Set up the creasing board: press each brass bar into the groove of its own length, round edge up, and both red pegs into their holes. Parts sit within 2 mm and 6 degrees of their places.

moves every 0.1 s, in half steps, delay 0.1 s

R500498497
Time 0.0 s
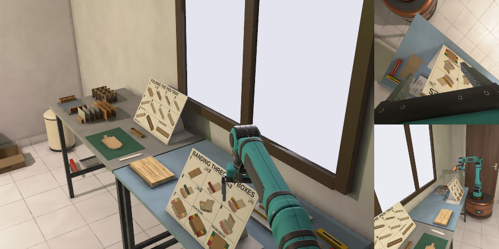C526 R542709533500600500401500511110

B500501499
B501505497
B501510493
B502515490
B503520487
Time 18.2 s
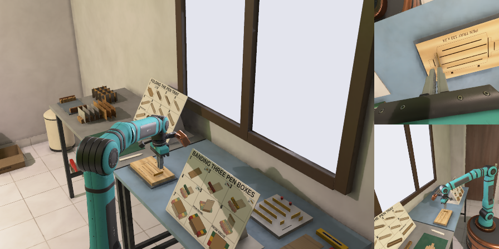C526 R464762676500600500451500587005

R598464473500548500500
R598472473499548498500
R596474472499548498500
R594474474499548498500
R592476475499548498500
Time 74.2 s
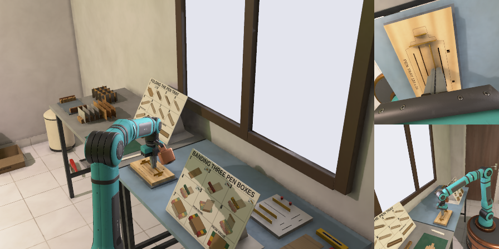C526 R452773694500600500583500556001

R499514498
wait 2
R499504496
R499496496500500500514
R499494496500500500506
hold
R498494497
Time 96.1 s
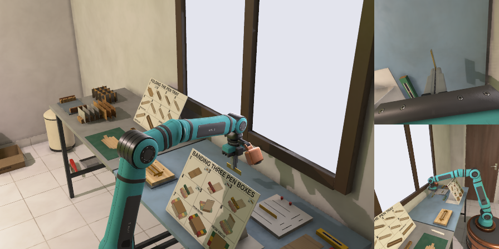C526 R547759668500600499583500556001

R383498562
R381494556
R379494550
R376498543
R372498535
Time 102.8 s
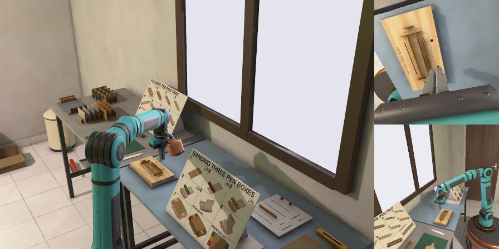C526 R465760692499600500583500556005

R622494451
R624496450
R624498450
R624498447
R622500444
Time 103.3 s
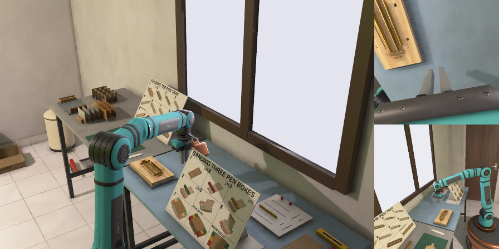C526 R493759680499600500583501556013

R621500440
R617500435
R613498430
R611498427
R606498421
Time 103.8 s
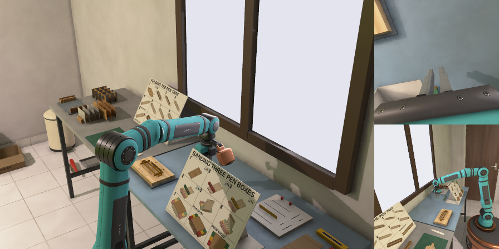C526 R521759666499600500583501556013

R604500415
R601500412
R599498409
R595498404
R591498399
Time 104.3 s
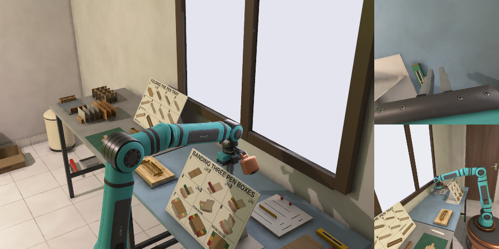C526 R544759647499600501583501556013

R590498398
R587498397
R585498399
R584500400
R579508406
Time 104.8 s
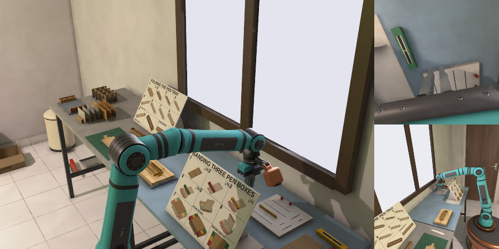C526 R564759624499600501583500556013

R572518414
R554534434
R537542453
R518542475
R507532487
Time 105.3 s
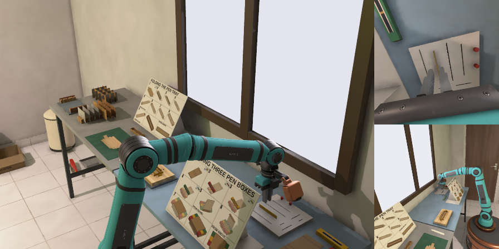C526 R579765606499600501583500556013

hold
R499506498
hold
hold
hold
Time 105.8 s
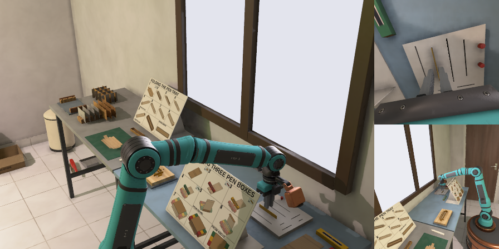C526 R580769604499600500583500556013

hold
hold
hold
R497498502
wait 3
R499510498
R498522497
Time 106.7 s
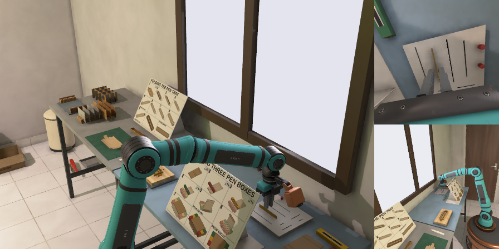C526 R580769605499600500583500556013

R498528497
R499522498
R500512500
hold
R499500498
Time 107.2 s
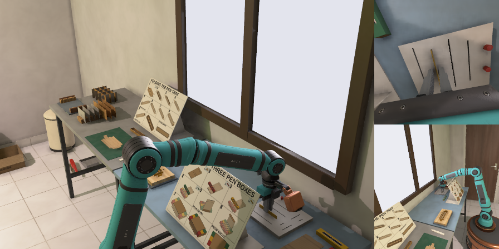C526 R580774604499600500583500556013

R499500498499500498487
hold
R497498500
hold
hold
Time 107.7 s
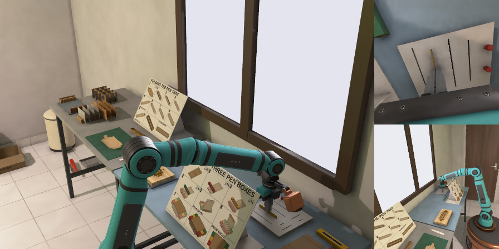C526 R580775604500600500583500556001

hold
R500476500
R495452504
R479426519
R460418540
R435434562
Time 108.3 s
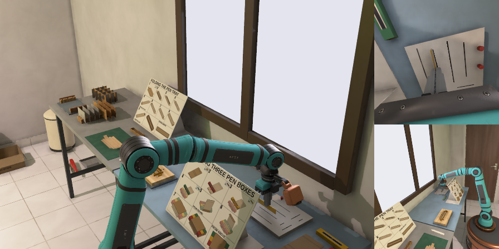C526 R578766606500600500583500556001

R420460579
R410484590
R407494592
R407498592501500502500
R406498590
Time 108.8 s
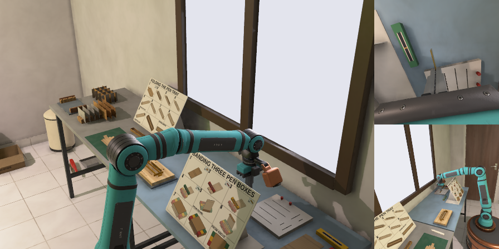C526 R560759626500600499583500556001

R406498590
R406498590
R406498590
R406498590
R406500590
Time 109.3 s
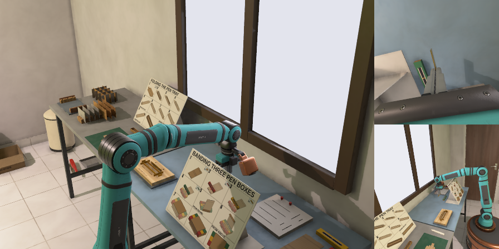C526 R539759647500600499583500556001

R405500589
R401500587
R398498584
R396498578
R394498572
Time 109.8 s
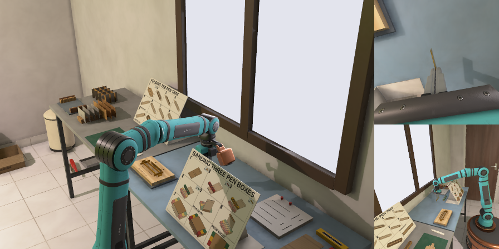C526 R517760668500600499583500556001

R390498567
R386496563
R381496556
R379496548
R374498534
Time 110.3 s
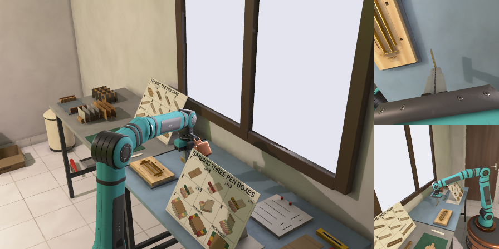C526 R491760684500600499583500556001

R371498521
R368498508
R369498500
R375500497
R387506496
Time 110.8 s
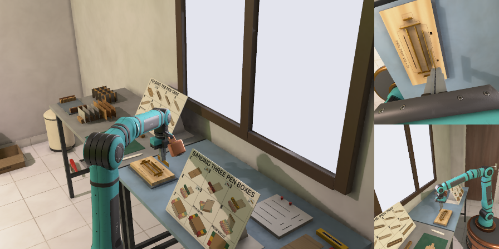C526 R462760688501600500583500556001

R408516497
R429524495
R455526495
R478522497
R492514496
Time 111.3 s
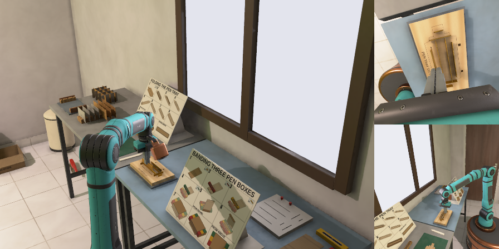C526 R444764688500600500583500556001

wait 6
R500496497
hold
hold
hold
R499506498
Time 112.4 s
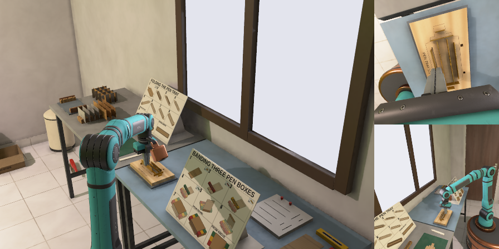C526 R444766688500600500583500556001

R499514498
R499520498
R499516498
R499512496
R499510496
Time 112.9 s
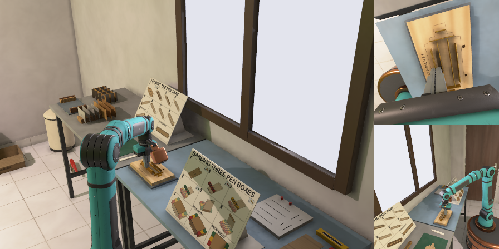C526 R444769688500600500583500556001

R499508496
R499506498
hold
hold
hold
R499508498
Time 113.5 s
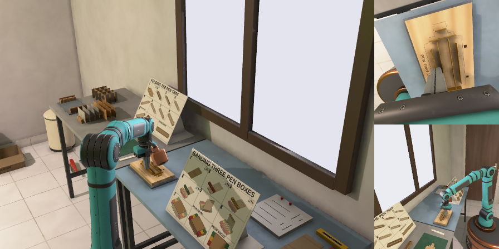C526 R444771688500600500583500556001

R499514498
R499518498
R499518498
R499518498
R499514498
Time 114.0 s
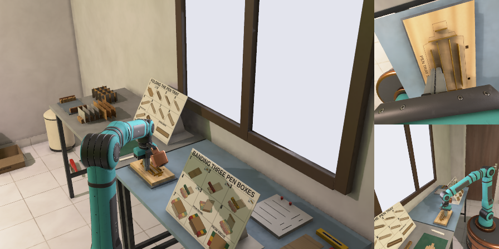C526 R444773688500600500583500556001

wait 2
R499504498
R499498496500500500514
R499496496500500500507
hold
R502494499
hold
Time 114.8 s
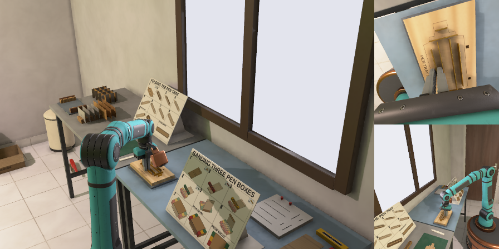C526 R444773688500600500583500556005

hold
hold
R499498498
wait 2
R499474498
R506452498
R534432498
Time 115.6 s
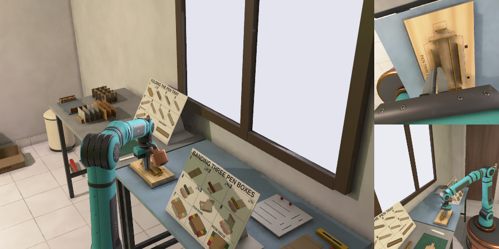C526 R444771688500600500583500556005

R570430495
R603446495
R619468492500500500519
R626488491
R629496489
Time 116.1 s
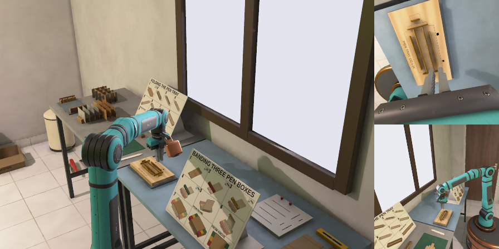C526 R463759687499600500583501556020

R628500485
R628502477
R626500469
R627498460
R625498454
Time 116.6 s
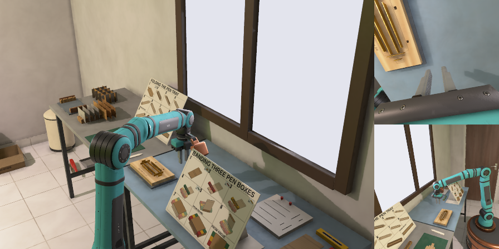C526 R493759682499600500583501556024

R625498451
R621498447
R620500442
R618500439
R618498439
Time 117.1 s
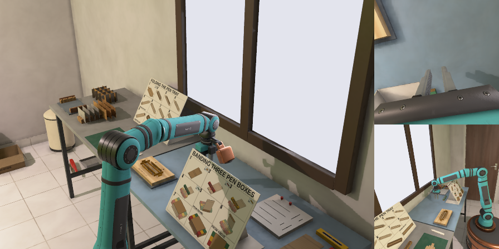C526 R521759670499600500583501556024

R615496436
R614498432
R612500429
R611500427
R611500427
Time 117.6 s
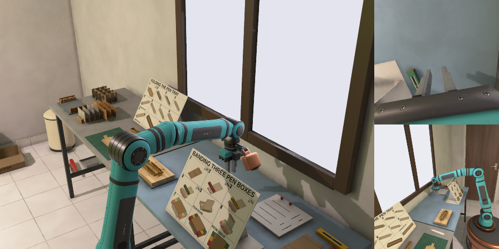C526 R547759655499600500583501556024

R612498429
R613500430
R613498430
R613498427
R615496426
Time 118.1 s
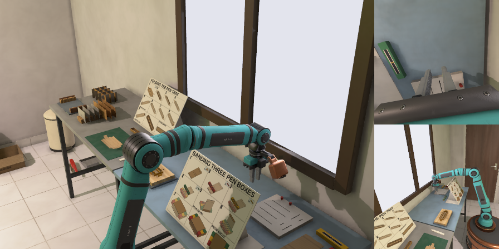C526 R573759638499600500583501556024

R613498427
R610502430
R603510433
R593518441
R571532454
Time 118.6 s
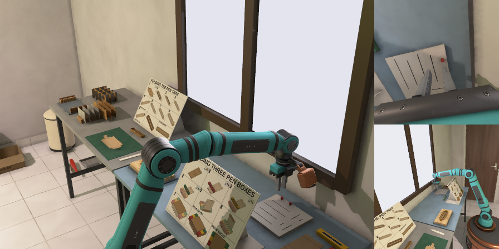C526 R598760622499600500583501556024

R546540468
R523538484
R509528493
R500516497
hold
